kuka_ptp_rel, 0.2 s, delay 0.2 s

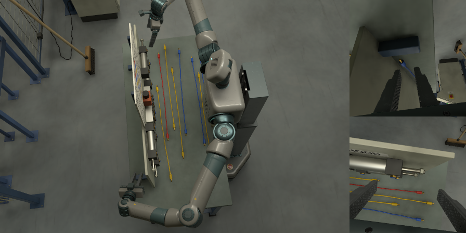R joints 146 79 -104 130 -68 104 -128, 400 -415 1208, 29 0 -96, 0 -100 0, 128. L joints 85 64 -99 84 -39 77 -89, 555 336 938, -20 -74 -64, 98 -16 -12, 28. Torso joints 697. Base. Camera 318 730 2715, 0 -38 -93, -99 10 -4

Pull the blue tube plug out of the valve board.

L: PTP_REL {A1 -1.16, A2 -1.94, A3 -0.43, A4 0.74, A5 0.99, A6 -0.66, A7 -0.78}
